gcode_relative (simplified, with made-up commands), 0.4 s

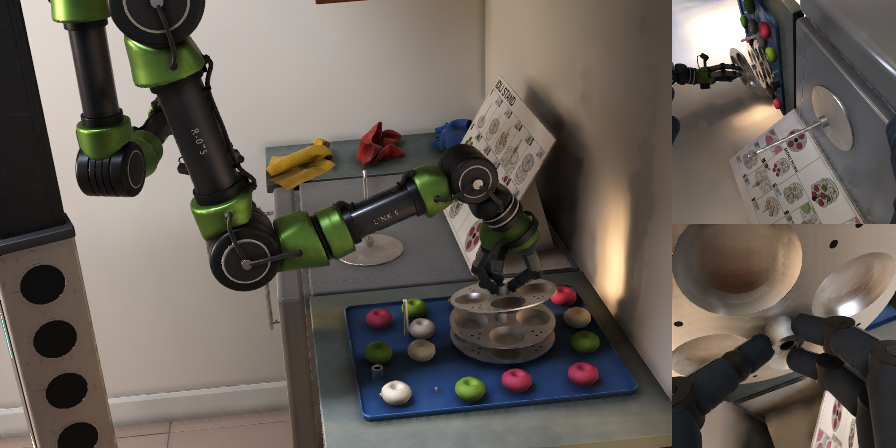R 560 -304 966, 14 31 -94, -74 67 11, 8, tips 0 -15 144, 12 13 146, -12 8 145. L 345 298 986, 18 -92 -35, 30 39 -87, 126, tips 0 75 145, 12 -74 147, -12 -74 147. Base. Camera -230 -1378 1704, 38 82 -42, 89 -45 -7

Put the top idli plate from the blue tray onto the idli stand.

T1 G91 G1 X0.3 Y0.0 Z8.8 A0.0 B0.0 C0.0 S0.0
T1 M100 (thumb) 0.0 3.0 -1.5
T1 M100 (index) 0.0 -2.6 -1.5
T1 M100 (middle) 0.0 -2.2 -1.4
